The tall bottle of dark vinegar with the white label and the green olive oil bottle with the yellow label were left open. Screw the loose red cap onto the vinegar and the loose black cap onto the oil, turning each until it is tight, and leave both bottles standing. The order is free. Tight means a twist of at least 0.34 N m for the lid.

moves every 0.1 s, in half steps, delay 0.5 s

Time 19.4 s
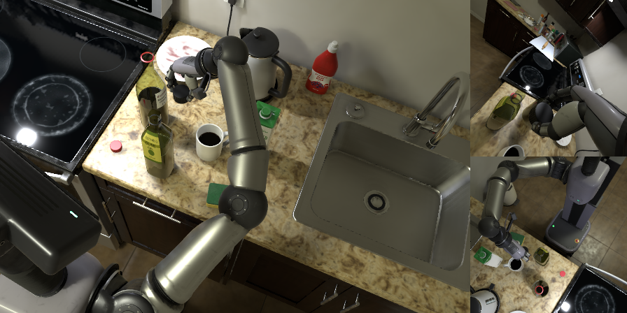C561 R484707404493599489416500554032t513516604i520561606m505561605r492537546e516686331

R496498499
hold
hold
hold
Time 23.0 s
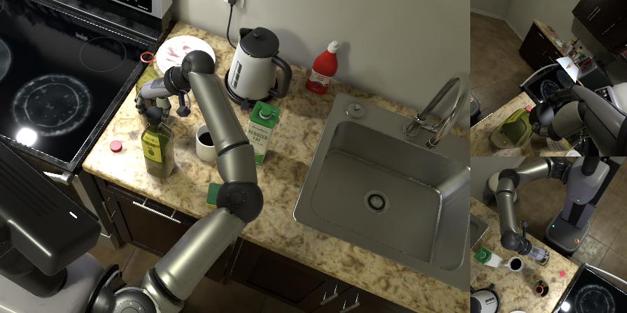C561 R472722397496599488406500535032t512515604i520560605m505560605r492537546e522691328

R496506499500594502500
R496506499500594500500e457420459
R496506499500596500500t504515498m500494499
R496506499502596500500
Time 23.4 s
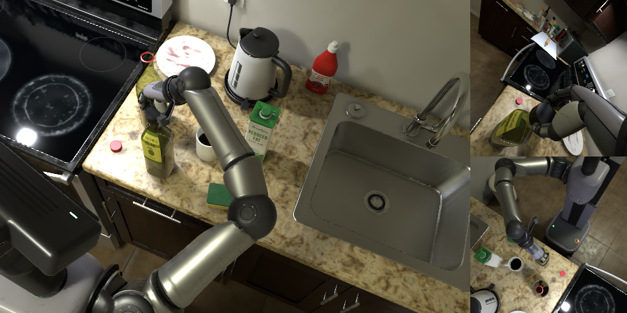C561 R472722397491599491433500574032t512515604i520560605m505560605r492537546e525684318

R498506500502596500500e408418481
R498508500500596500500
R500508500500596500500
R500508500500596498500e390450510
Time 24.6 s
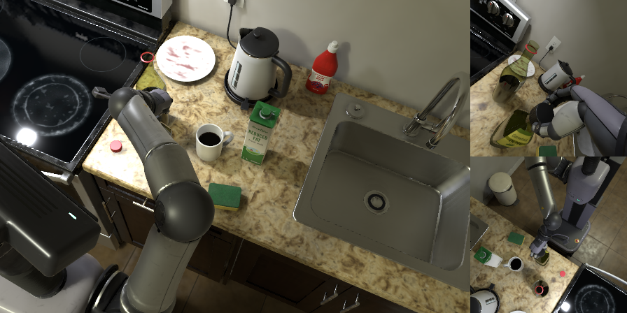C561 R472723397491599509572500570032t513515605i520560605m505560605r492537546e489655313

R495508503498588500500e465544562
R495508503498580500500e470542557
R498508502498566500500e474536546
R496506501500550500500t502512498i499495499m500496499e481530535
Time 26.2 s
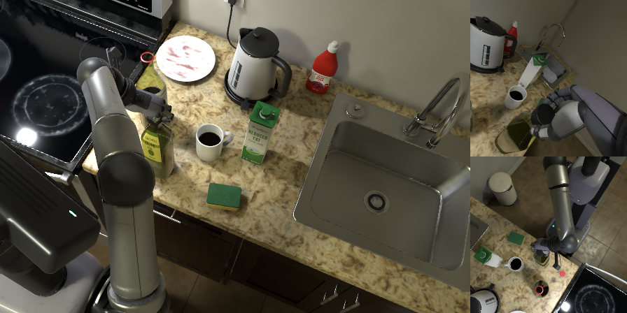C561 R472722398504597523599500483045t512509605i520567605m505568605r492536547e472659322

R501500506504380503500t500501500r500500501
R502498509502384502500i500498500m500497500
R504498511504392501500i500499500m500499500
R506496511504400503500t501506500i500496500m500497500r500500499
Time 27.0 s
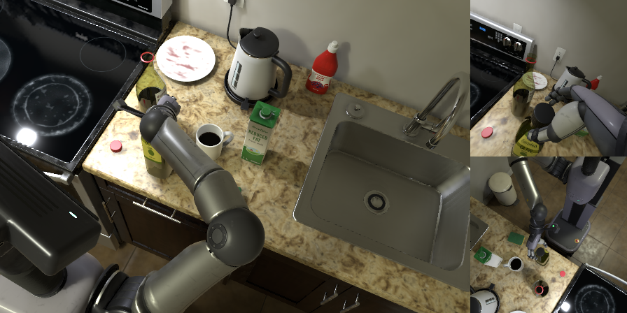C561 R472722397457589517539502592057t512504605i520573605m506573605r492534555e522671305

Rt500499500i500501500m500501500
hold
hold
hold
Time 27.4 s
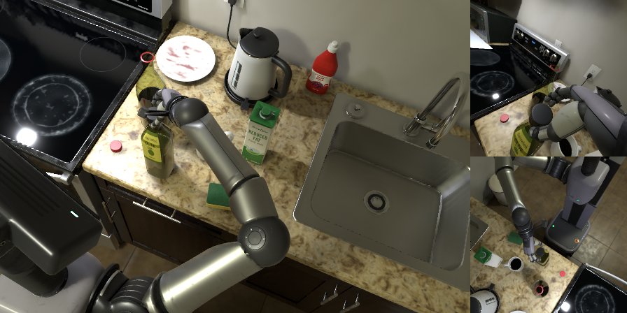C561 R473722398453589499500500600051t513508605i520571605m506572605r492533555e529682308

hold
hold
hold
R496500499
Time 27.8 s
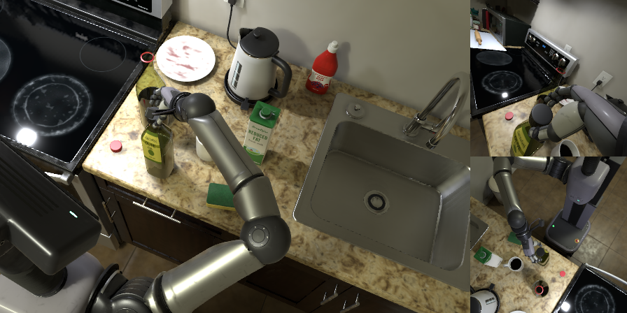C561 R473722398454588495489500599052t513507605i520572605m506572605r492534556e530685310

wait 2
Rm500499500
R496498497t500508500i500496500m500495500r500500499
Rt500502500i500497500m500497500
Rt500503500i500495500m500495500
Rt500504500i500495500m500495500
Rt500504500i500495500m500495500r500500501
Rt500504500i500495500m500495500
Rt500499500i500495500m500495500
Ri500495500m500495500
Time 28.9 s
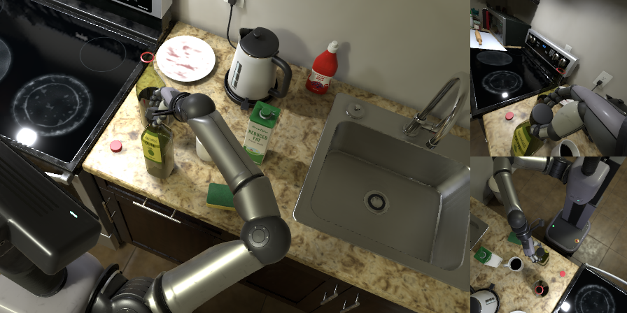C561 R473722398454588495489500599045t513511605i520568605m506568605r492534555e530685310

Rt500502500i500499500m500499500
Rt501518496i499494498m500494497r500500498
Rt503532490i498487496m499488495
Rt504538485i498482495m499483493r500500497
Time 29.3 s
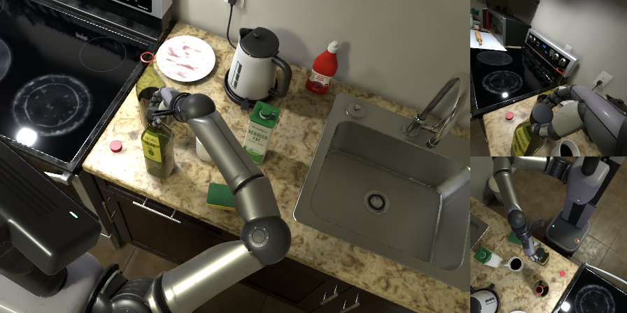C561 R473722397454588495489500599036t513513605i520562605m506562605r492534556e530685310

R498498500500502500500t504536486i498482495
R498502500500512500500t504536486i498480494m499481493r500500498e502496492
R498506498500526500500r500500498
R498510498500536500500r500500498
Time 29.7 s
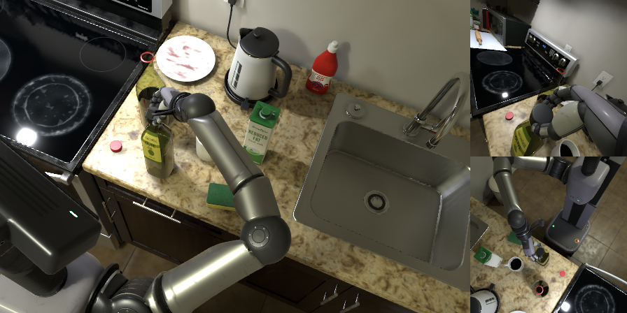C561 R473722397454588495489500599032t512516604i520560605m505560605r492534554e530685310

R498512498500542500500
R498512498500542500500r500500498
R498512498498544500500
R496512499498544500500
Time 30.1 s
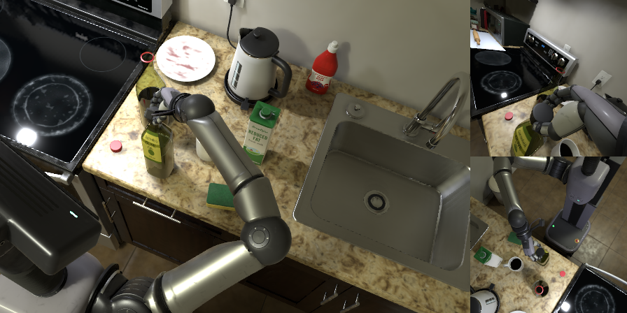C561 R473722397453588497494500600031t512516604i520560605m504560605r492534552e530684309

R496512499498544500500t504537485r500501498e455448489
R496512499498538500500e459456492
R498514500498532500500
R498520500498530500500
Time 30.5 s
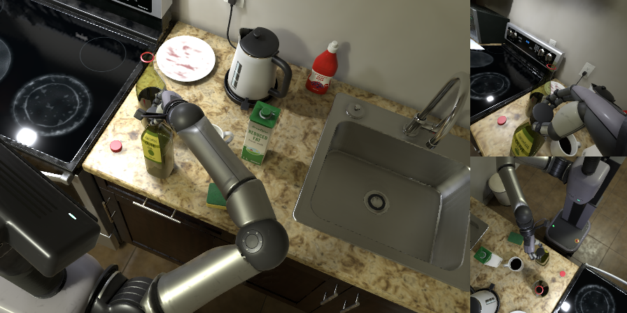C561 R473723397454588509516499599031t513516604i520560605m504559605r492534550e527676306

R498526502498530500500r500501499
R498532502496528499500
R497534504496526499500
R497536504496522499500
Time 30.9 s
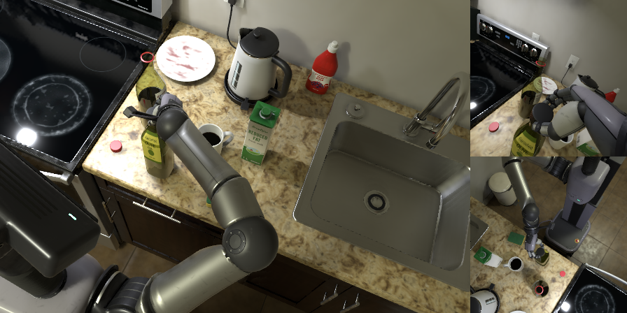C561 R473723397456588517535499594031t513516604i520560605m504559605r492535548e522670304

R497536505496518499500
R497536505
hold
hold
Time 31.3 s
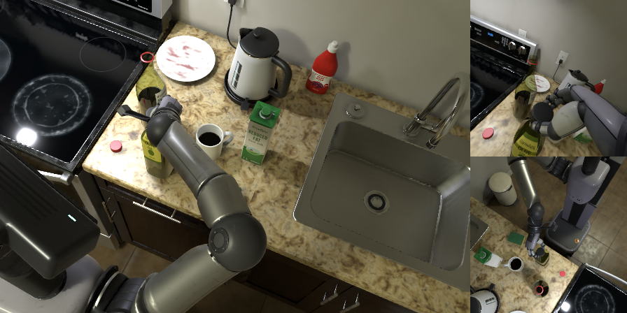C561 R473723397459588525550498586031t515516604i520560605m504559605r492536547e515664303

hold
hold
R497536505492514498500
R495538505492528498500
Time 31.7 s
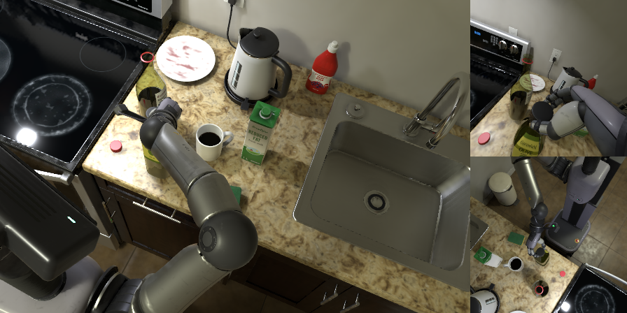C561 R473723396461587529556498582031t516517604i520560605m504559604r492536547e512662303

R495540505494540499500e454480525
R495542505494544499500
R495540505494546499500
R495540505494546499500
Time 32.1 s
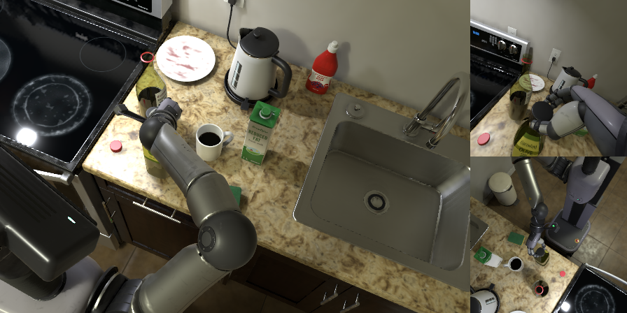C561 R473724396461587530558498582030t517517604i520560605m504559604r492536547e512662303

R495540505492546500500
R495540505492544500500
R497536505494534501500
R499536506
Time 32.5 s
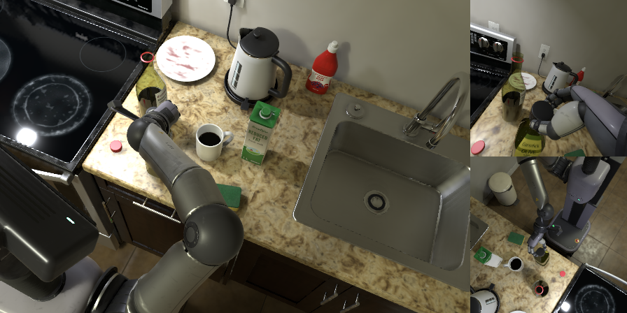C561 R473724396468587537574498568030t517517604i520560605m504559604r492536547e505658305

R499534506494510499500
hold
hold
hold
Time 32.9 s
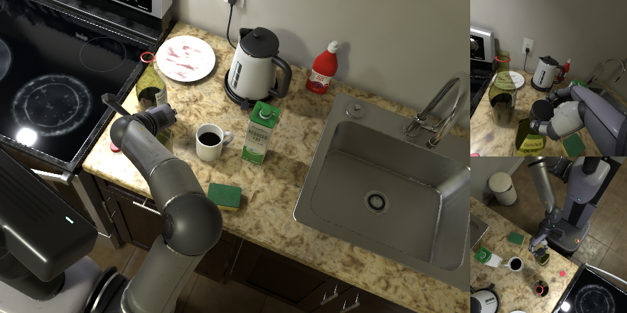C561 R472725396477587543587499550030t516516604i521560605m504559604r492536547e497656308

R499534506494512499500
R499538506494524501500
R499540506494532501500
R499542506494534501500
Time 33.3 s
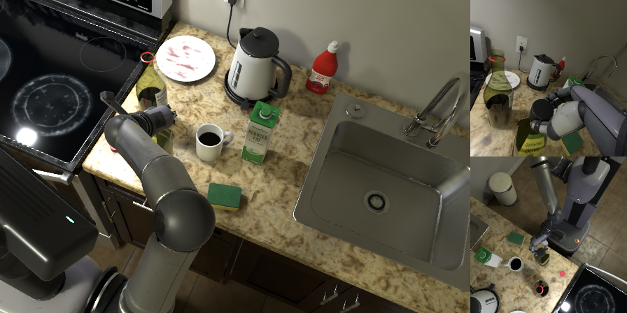C561 R472725396478587544588499547030t516517604i521560605m504558604r492536547e496656308

R498540508494526499500
R500538508
R503536507494510499500e489508522
R503534507
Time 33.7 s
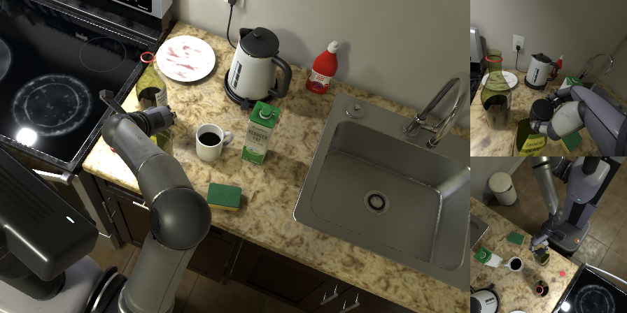C561 R472725396481587545592499539030t515517604i521561605m504558604r492536547e493655310

hold
hold
R499526504496512499500
R499524504496522501500m501490496
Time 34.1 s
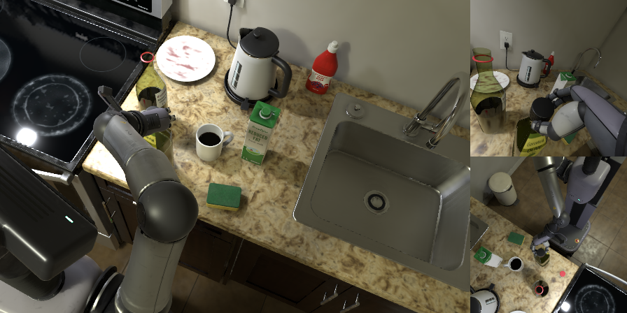C561 R472727396486587547596499530027t515518604i521562605m504553603r492536547e489655312

R495506503500530502500t505524489i497477492m501493498
R494500499500532500500t501508497i499489497m500495500r500501500
R495498497500524500500t498485508i502509503m501507506r500498509
Rt498489508m501504506
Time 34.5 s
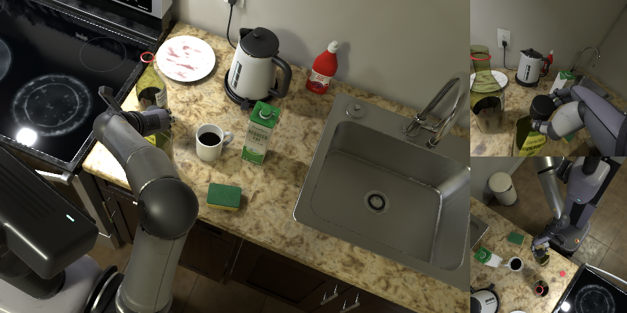C561 R472730396488588546596499527009t512530601i520558605m504546600r492536547e489656313

Rt498491506m501502504
Rt499499503m500497501
Rt500503501i500501500m500496500
Rt501508497i499495499m500496498r500500499
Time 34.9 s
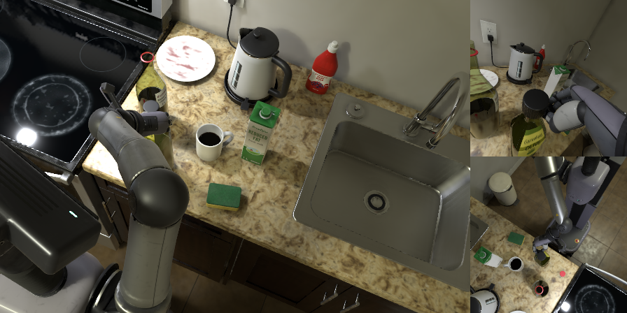C561 R472730397494588547599500512000t514542598i519548603m504542601r492535549e484656316

Rt503522490i498487497m499489494r500500498
Rt505532480i497481494m498483489r500500497
Rt505530480i498485494m497483489
R500500500t503526482r500500498
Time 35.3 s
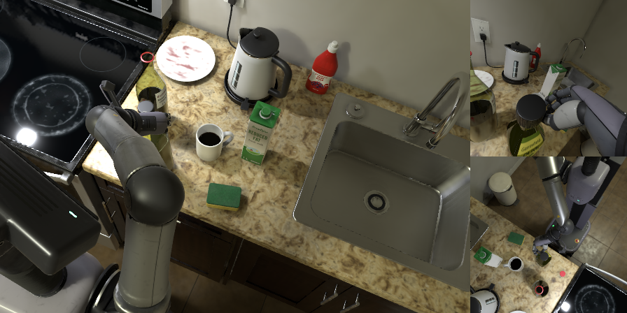C561 R472730397495588547600500509003t512534605i520557605m505544606r492534556e483656316

Rt504522485m499492495r500500498
Rr500500498
R500500502r500500498
Ri497487494r500500498
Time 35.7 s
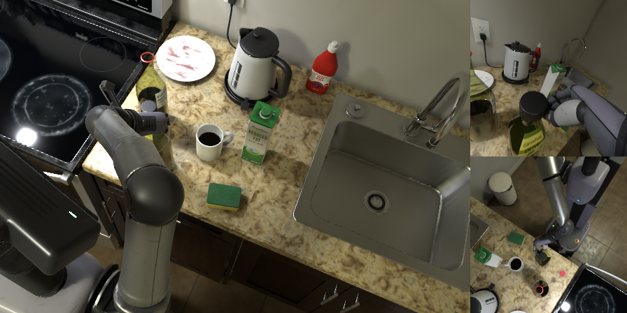C561 R472730397495588547600500509000t514544601i519549604m505539603r492534553e483656316

Rr500500498
Rr500501498
R498500498i499486494m499493496
R499500494r500501499
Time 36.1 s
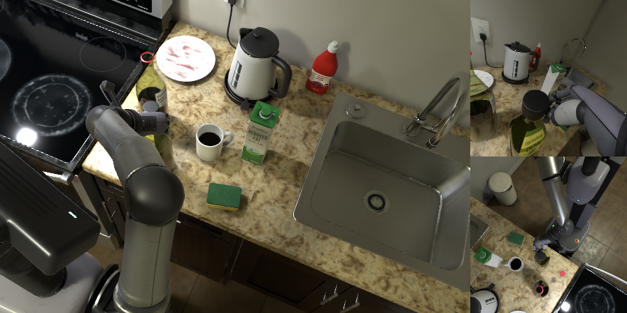C561 R473730397495588547600500509000t513548600i520549604m504534600r492534551e483656316

R500500490r500501499
R499500485
R499498484m499493495r500501499
R500498482
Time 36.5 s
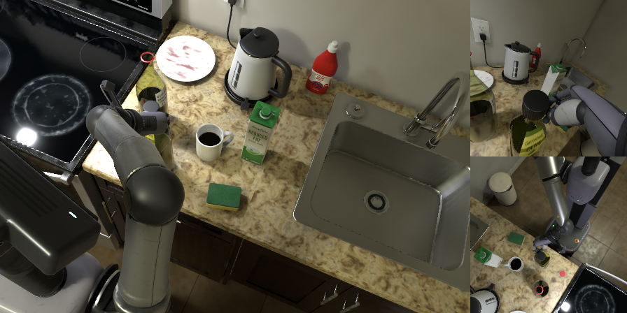C561 R473731397495588547600500509000t513548600i519549604m504533600r492535548e483656317

R500498482
R500496482
R500494482e509496487
R500490480m499494496e511496484
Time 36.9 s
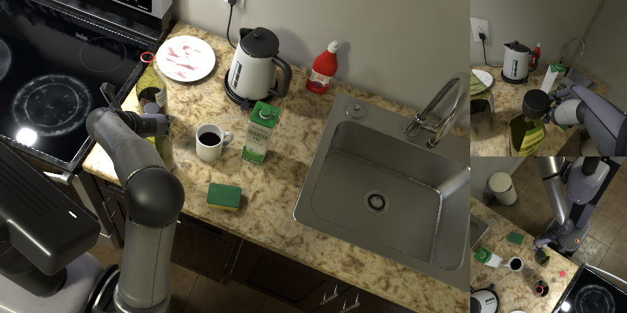C561 R473731395495588547600500509000t514549599i521548604m504533600r492536547e483656316

R500482482t503515489i497489495m500496497r500500501e512494482
R501474484t501499499i498495498m501507502r500499504e510492480
R500466488t499479507i500504502m501514505r500498506e509492477
R500456492t499466508i500514503m501528507r500500506e511492478
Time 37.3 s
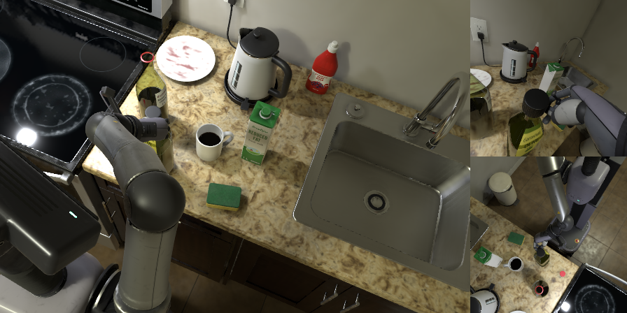C561 R473730392495588547600500509000t514550598i521548604m504532599r492536547e484655313

R498448498500494500500t499474507i500506502m501521507r500499505e523496476
R502442502500482500500t498474504i499511501m501518504e548504477
R506446509500464500500t499479501i499515500m500519501e585518483
R513460515500446500500t500480500i499518500m500520500e612532482
